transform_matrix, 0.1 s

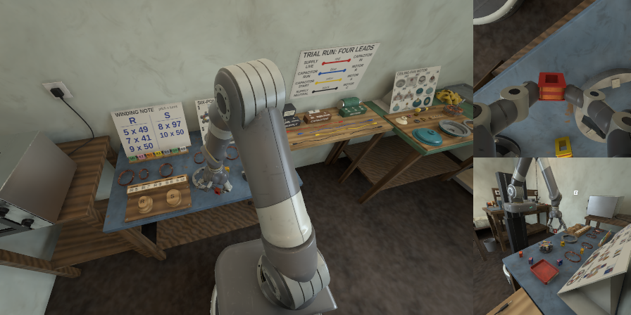R 482 142 84, 2 3 -100, 58 81 3, 23, tips 0 -25 175, 30 96 176, 0 22 177, -30 96 176. Base. Camera 15 142 870, 63 -13 -77, -20 -98 0
matrix: -0.815 0.580 0.016 0.482 0.580 0.814 0.027 0.142 0.003 0.031 -1.000 0.084; gripper: 0.023; thumb: 0.000 -0.025 0.175; index: 0.030 0.096 0.176; middle: 0.000 0.022 0.177; ring: -0.030 0.096 0.176
base: 0.000 0.000 0.000

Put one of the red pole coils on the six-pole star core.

matrix: -0.658 0.752 0.022 0.506 0.753 0.658 0.023 0.115 0.003 0.032 -0.999 0.084; gripper: 0.008; thumb: 0.000 -0.003 0.166; index: 0.030 0.095 0.176; middle: 0.000 -0.011 0.162; ring: -0.030 0.095 0.176
